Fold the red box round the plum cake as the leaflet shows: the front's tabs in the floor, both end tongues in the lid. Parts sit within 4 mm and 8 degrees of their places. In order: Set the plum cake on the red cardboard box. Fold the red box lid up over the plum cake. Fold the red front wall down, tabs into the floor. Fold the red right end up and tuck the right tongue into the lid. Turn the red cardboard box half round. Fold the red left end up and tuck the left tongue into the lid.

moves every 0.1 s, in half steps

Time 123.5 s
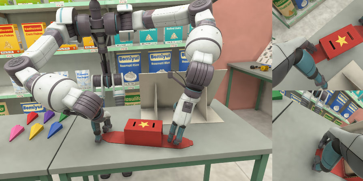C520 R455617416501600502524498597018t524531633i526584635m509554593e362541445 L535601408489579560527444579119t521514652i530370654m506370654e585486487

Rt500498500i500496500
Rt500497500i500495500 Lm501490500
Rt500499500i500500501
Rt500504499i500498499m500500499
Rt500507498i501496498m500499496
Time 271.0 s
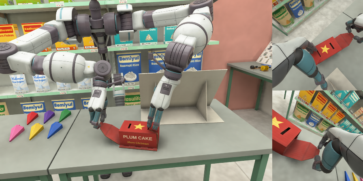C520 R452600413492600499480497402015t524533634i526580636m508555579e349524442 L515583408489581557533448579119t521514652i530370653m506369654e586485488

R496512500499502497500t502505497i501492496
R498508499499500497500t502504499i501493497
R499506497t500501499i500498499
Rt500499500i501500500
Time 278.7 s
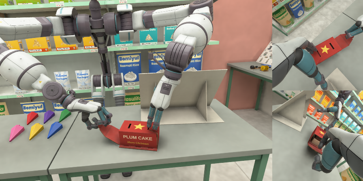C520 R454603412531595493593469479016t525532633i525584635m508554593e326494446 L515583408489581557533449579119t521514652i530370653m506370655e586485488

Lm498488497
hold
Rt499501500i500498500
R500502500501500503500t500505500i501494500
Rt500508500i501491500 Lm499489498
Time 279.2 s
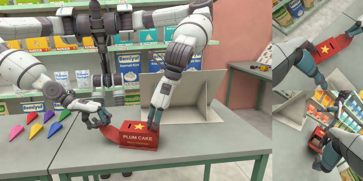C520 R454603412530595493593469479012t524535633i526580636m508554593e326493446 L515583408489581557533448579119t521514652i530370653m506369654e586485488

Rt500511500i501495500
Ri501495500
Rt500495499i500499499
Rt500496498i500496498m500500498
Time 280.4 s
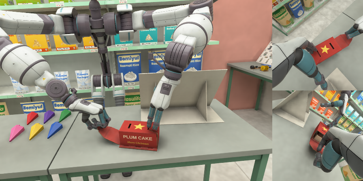C520 R452606413519598496596481479000t524542632i528569633m509554588e334484442 L515583408489581557533448579119t521514652i530370653m506370654e586485488

R496512498502500510500m500500496
R496514498502500510500m500500496
R496514498502500510500t500505499m500500496 L499514502
R496512498502500510500t500502500i500497499m500500496
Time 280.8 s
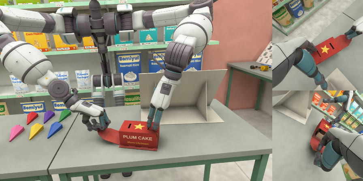C520 R451609413512599497597487479000t524545632i528568634m509554583e340480440 L515583408489581557533449579119t521514652i530370653m506370654e586485488

R498512499502500510500t500501500i500498499m500500496
R498514499502500510500t500499500i500498500m500501498 L501512503
R501512498502500510500i500499500m500501501
R501512498503500508500m500500504
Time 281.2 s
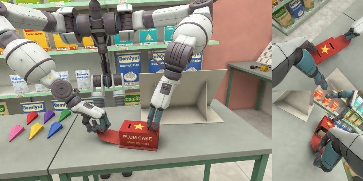C520 R451611413506600498597494479000t524542633i527568635m509555581e347476438 L515583408489581557533449579119t521514652i530370653m506370654e586485488

R501512498503500508500m500499505
R501512498503500508500i500501500m500499505
R503508499503500508500m500500505 Lm499489499
R503508499501500507500t500501500m500500504
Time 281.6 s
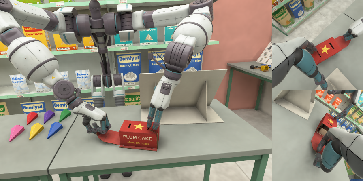C520 R450613414501600500598499478000t524541633i528569634m509554587e354472437 L515583408489581557533449579119t521514652i530370653m506369655e586485488

R504508497501500507500m500500503
R503508499i500500501m500500502
R504506497500500504500t500502499
R505506498501500503500t500503499e510500498
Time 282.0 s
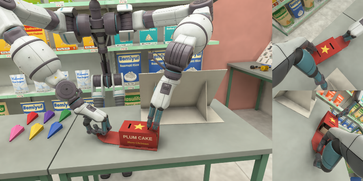C520 R450614414497600500598503478001t524540634i528568635m509554590e359470436 L515583408489581557533449579119t521514652i530370653m506369655e586485488

R505504498
Rt500503499
hold
Rm500500501
hold
Lm499490498
hold
Rm500500501
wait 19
Lm500491498
hold
hold
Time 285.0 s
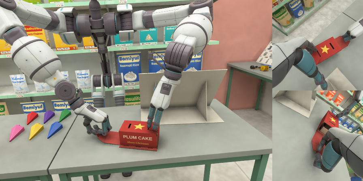C520 R450614414497600500598503478001t524540634i528568635m509554592e359470436 L515583408489581557533448579119t521514652i530370653m506369654e586485488

hold
L499514502m499491499
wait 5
Lm499490500
Rt500501499i499503500
Rt501498500i499508501m500500501
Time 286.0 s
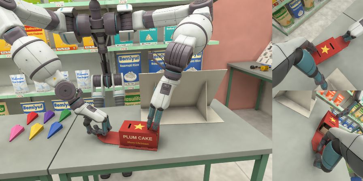C520 R450614414497600500598503478001t524540634i527569635m509554592e359470436 L515583408489581557533449579119t521514652i530370653m506370655e586485488

Rt500496499i498512500 L501514503
Rt501496499i499511500 Lm499489499
Rt500497499i499508500
hold
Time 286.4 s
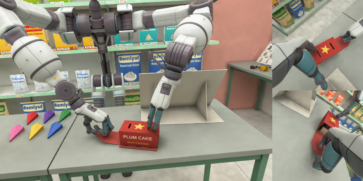C520 R451614414497600500598503478012t524535633i526582635m509554592e360470436 L515583408489582557533449579119t521514652i530370653m506370655e586485488

Ri500501500
Ri500499500
L501512503
Lm498488498
Rt500501500
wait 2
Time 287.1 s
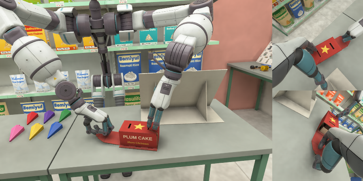C520 R451614414497600500598503478013t524535633i526582635m509554592e360470436 L515583408489581557533449579119t521514652i530370653m506370655e586485488

R502502496501500503500
Re507498499
R504502497500500504500e503502499
R502504501502500505500e505502498
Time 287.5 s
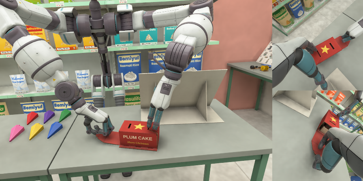C520 R451614414495600500597505478012t524535633i526582635m509554592e361470436 L515583408489581557533449579119t521514652i530370653m506370655e586485488

R505498498e507498499
R507502499501500503500e503502499
R508502497e496510500
Re487516500
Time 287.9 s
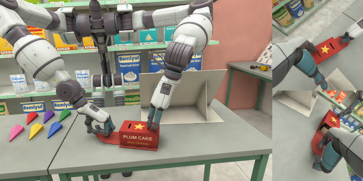C520 R452614414493600501597507478014t524533634i526582635m509554592e361470435 L515583408489581557533449579119t521514652i530370653m506369655e586485488

R504504496501500498500e479520501
R507504495e477526502
R507502495500500496500t501502499 Lm499489497
R509504496498500495500t500503499e474526503
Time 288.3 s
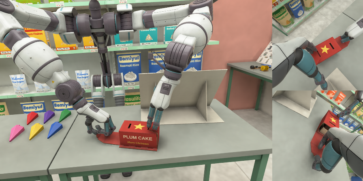C520 R452614413495600501597505478015t525532634i526582635m509554592e357474436 L515583408489581557533448579119t521514652i530370653m506369654e586485488

R508506497498500495500e470534503
R511504496499500493500t500504498e469536504 L500514500
R512502495499500493500t500505498e473532504 Lm499489499
R512504495498500495500
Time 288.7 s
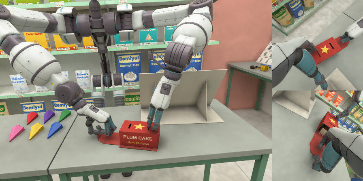C520 R454615413499600500598501478015t525532634i526582635m509554592e351481437 L515583408489581557533448579119t521514652i530370653m505370653e586485488

R511506496t499506497e488520501
Rt499507498e496512500
Re500508500 L502514501m500490499
Rt500505499e500504500 Lm500490500
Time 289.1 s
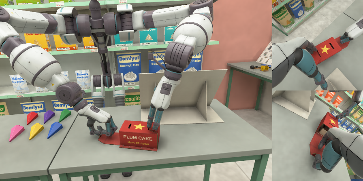C520 R455615413500600499598500478011t524536632i526582635m509554592e349483437 L515583408489581557533449579119t521514652i530370653m506369654e586485488

hold
Rt500503499
Rt500501500 Lm499489499
hold
Rt500500501
Rt500500501
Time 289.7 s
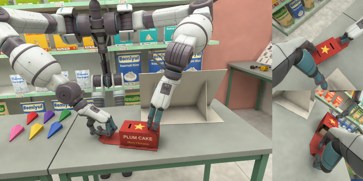C520 R455615413500600499598500478010t524537632i526582635m509554592e349483437 L515583408489582557533449580119t521514652i530370653m506370655e586485488

Rt500499501
hold
hold
Rt500500501
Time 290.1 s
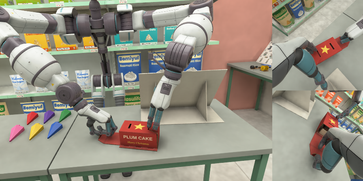C520 R455615413500600499598500478012t524535633i526582635m509554592e349483437 L515583408489582557533449580119t521514652i530370653m506370655e586485488

hold
hold
Rt500500499
Lm499488498
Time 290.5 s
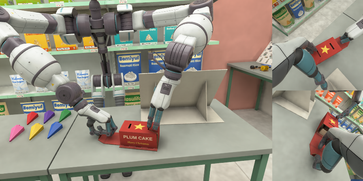C520 R455615413500600499598500478013t524534634i526582635m509554592e349483437 L515583408489582557533449580119t521514652i530370653m506370655e586485488

hold
hold
Rt501501500
hold
hold
Rt500502500
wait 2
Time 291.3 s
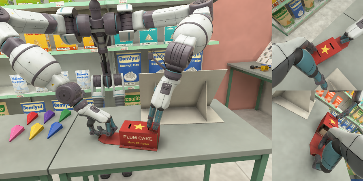C520 R455615413500600499598500478013t524534634i526582635m509554592e349483437 L515583408489582557533449579119t521514652i530370653m506370655e586485488

hold
hold
hold
Rt500502499
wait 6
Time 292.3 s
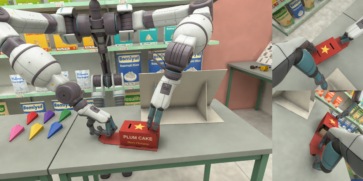C520 R455615413500600499598500478013t524535633i526582635m509554592e349483437 L515583408489582557533449579119t521514652i530370653m506370655e586485488

hold
R504502497e496508500
R504504496e490516502
R504504496e487520503
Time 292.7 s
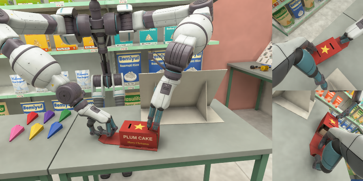C520 R455615413500600499598500478013t524534633i526582635m509554592e348485437 L515583408489582557533449580119t521514652i530370653m506370655e586485488

R504504496501500498500e487520504 L501512503
R506506496e487524504
R506506496e487526504 L499514502
R505508498499500497500
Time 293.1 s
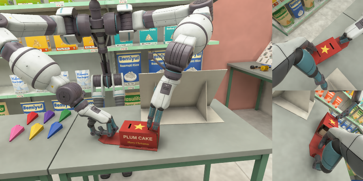C520 R456615412501600499598499478013t524534633i526582635m509554592e345490438 L515583408489581557533449579119t521514652i530370653m506369654e586485488

R505510498e486526506
Re484528505
R502508496e484528505
R499508497501500498500t501503500e484526505
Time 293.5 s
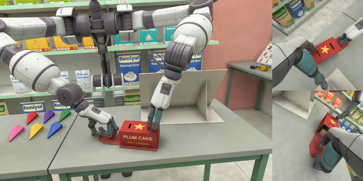C520 R457616412502600499598498478012t524535632i526582635m509554592e342495439 L515583408489582557533449579119t521514652i530370653m506369654e586485488

R502506496e487522507
Rt501501500 L501512503
Lm499489498
hold
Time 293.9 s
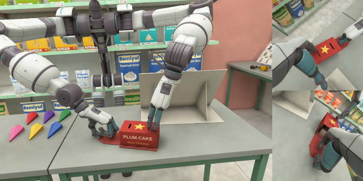C520 R457617412503600499598497478011t525537632i526582635m509554592e340497440 L515583408489581557533449579119t521514652i530370653m506369654e586485488

Rt500499501 L499514502
hold
hold
hold
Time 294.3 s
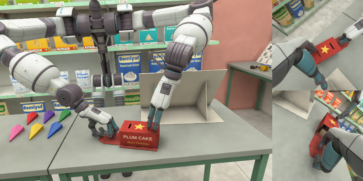C520 R457617412503600499598497478011t524536633i526582635m509554592e340497440 L515583408489581557533449579119t521514652i530370653m506369654e586485488

Rt500498501
hold
hold
Rt500497501
Lm500490499
Rt500497502
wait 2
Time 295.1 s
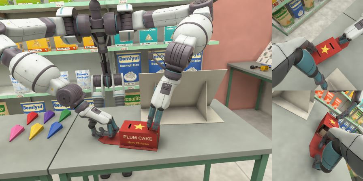C520 R457616412503600499598497478012t524535633i526582635m509554592e340497440 L515583408489581557533449579119t521514652i530370653m506369654e586485488

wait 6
Lm499491499
hold
hold
Rt499497500
hold
hold
hold
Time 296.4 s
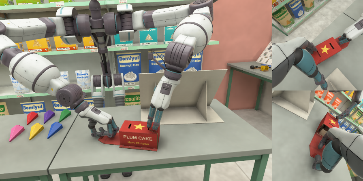C520 R457617412503600499598497478014t524534632i526582635m509554592e340497440 L515583408489581557533449579119t521514652i530370653m506369654e586485488

R499504497t500499500 Lm499491500
hold
Rt500500499
Rt500501499
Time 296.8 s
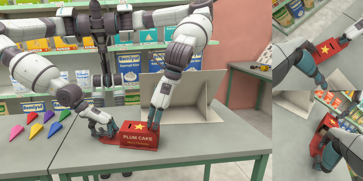C520 R457617412503600499598497478014t524534632i526582635m509554592e340497440 L515583408489582557533449579119t521514652i530370653m506370655e586485488

hold
Rt500499502
Rt500501501i500497499m500500499
Rt501503500i501495498m500500496
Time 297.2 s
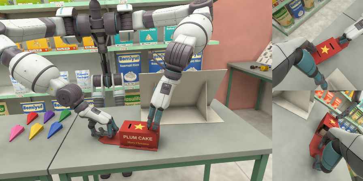C520 R457617412503600499598497478012t524535632i526580635m509554592e340497440 L515583408489582557533449580119t521514652i530370653m506370655e586485488

Rt501505500i501494498 Lm500490498
Rt500500501i499503501m500500502e494514504
R504506497499500497500t500498502
Rt500497502e487526507
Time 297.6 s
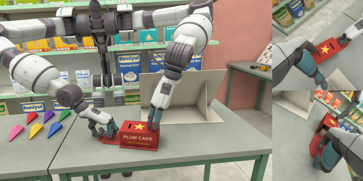C520 R457617412504600499598496478011t524536632i526581635m509554592e339499441 L515583408489582557533449579119t521514652i530370653m506369654e586485488

R504506497e487526507
Rt500497502
R501508498
Rt500498503
hold
Rt500498503 Lm499491499
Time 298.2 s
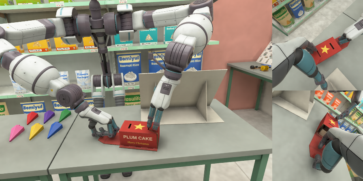C520 R457617412504600499598496478012t524535633i526582635m509554593e337502442 L515583408489582557533449579119t521514652i530370653m506369654e586485488

hold
Rt500497503
hold
Lm500492499
hold
hold
hold
Rt500497503
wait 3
Rt500496502
hold
hold
R498508499503500504500
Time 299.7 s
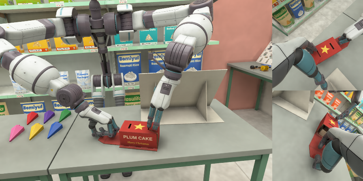C520 R457617412503600499598497478013t524535633i526582635m509554593e338502441 L515583408489582557533449579119t521514652i530370653m506369654e586485488

R498504499503500508500
R498502499503500513500 Lm499492499
R496500500503500513500t500497502
R496500500503500513500
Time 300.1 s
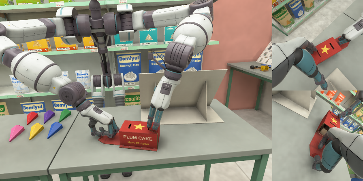C520 R456616412495600500597505478015t524532635i526582635m509554593e341499440 L515583408489581557533449579119t521514652i530370653m506370654e586485488

R496500500504500511500t500499501
R496500500503500508500t500501499
R493500501502500505500t500503498
R492500503
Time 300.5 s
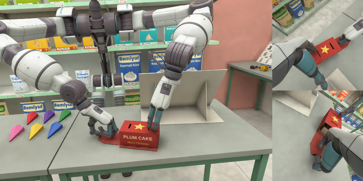C520 R454616413490599502597511478014t524533634i526582635m509554593e342497439 L515583408489581557533449579119t521514652i530370653m506370654e586485488

R489500504i500499500
R488502501
R491502500
R496502500 L501514503
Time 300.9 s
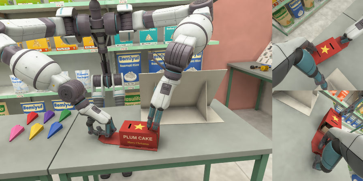C520 R452616414490599502597511478013t524534634i526581635m509554593e340497440 L515583408489581557533449579119t521514652i530370653m506370654e586485488

R498502499
hold
hold
hold
Ri500501500
hold
hold
hold
hold
hold
Lm499491500
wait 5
Ri500500501
Lm499490498
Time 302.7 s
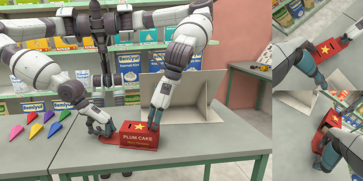C520 R452616414490599502597511478013t524535633i526582635m509554593e340497440 L515583408489582557533449580119t521514652i530370653m506370655e586485488

hold
hold
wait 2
Ri500500499
Lm498490499
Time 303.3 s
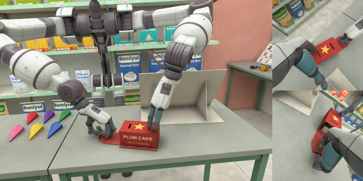C520 R452616414490599502597511478013t524534633i526582635m509554593e340497440 L515583408489582557533449579119t521514652i530370653m506370654e586485488

hold
hold
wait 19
R496502498499500497500
R492504498499500493500
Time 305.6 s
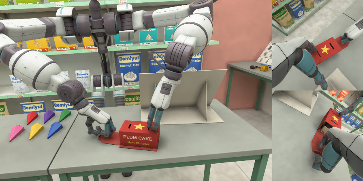C520 R452616414491600502597509478013t524534633i526582635m509554593e339497440 L515583408489582557533449579119t521514652i530370653m506370654e586485488

R488504501498500490500
R487504503497500487500
R486504502497500487500e468508515 Lm499489498
R485504499497500487500
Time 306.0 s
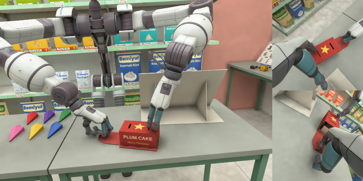C520 R449616414500600499598500478013t524534633i526582635m509554593e333499443 L515583408489582557533449579119t521514652i530370653m506370654e586485488

R487504498498500490500i500500501
R493504501499500493500
R496504500500500496500 Lm499490499
R496504500500500496500
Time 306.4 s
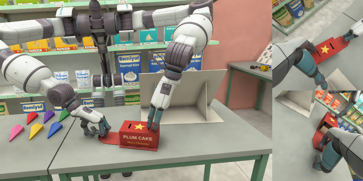C520 R448616414505600498597495478013t524534633i526582636m509554593e329501445 L515583408489581557533449579119t521514652i530370653m506369654e586485488

hold
R498502499
Ri500499499
R499502497 Lm498490499
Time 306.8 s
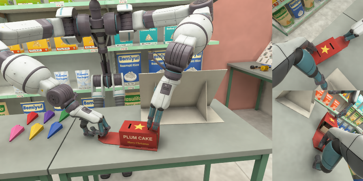C520 R447616414506600498597494478013t524534633i526582635m509554593e328501446 L515583408489581557533449579119t521514652i530370653m506370654e586485488

hold
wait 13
Lm498490500
hold
hold
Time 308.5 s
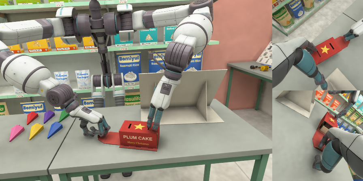C520 R447616414506600498597494478013t524534633i526582635m509554593e328501446 L515583408489582557533449579119t521514652i530370653m506370655e586485488

R504502497501500498500t500499500i499502501
R509500496500500496500t500498500e493516505
R513496496499500493500t500495500i499506500 L501514503
R513494496497500492500t500495500 Lm498489498
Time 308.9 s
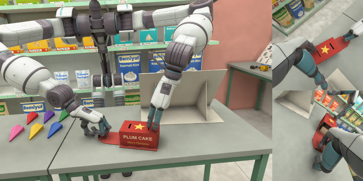C520 R449616414509600498597491478016t524532633i525584636m509554593e327504447 L515583408489582557533449580119t521514652i530370653m506370655e586485488

R516492495496500487500
R515496497496500482500e478534516 L500512504m499489498
R513494497497500480500e469548525
R510492498497500480500e467554530 L501514503
